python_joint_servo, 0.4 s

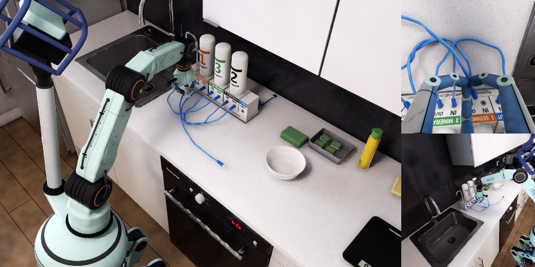R joints -25 23 72 -3 71 -42, 515 235 996, 6 6 -100, 40 91 8, 1, tips 0 -7 132, 9 6 134, -7 0 132. Torso joints 160. Base. Camera -201 -886 2080, 41 58 -71, 81 -58 0
arm.servo_j([-0.429, 0.403, 1.249, -0.057, 1.233, -0.725])
arm.gripper.move(0.001)
arm.move_thumb(0.000, -0.007, 0.132)
arm.move_index(0.009, 0.006, 0.134)
arm.move_middle(-0.007, 0.000, 0.132)
torso.move(0.160)
base.move(0.000, 0.000, 0.000)

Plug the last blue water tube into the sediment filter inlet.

arm.servo_j([-0.481, 0.435, 1.212, -0.094, 1.239, -0.392])
arm.gripper.move(0.000)
arm.move_thumb(0.000, 0.002, 0.125)
arm.move_index(-0.006, -0.003, 0.121)
arm.move_middle(0.007, -0.005, 0.121)
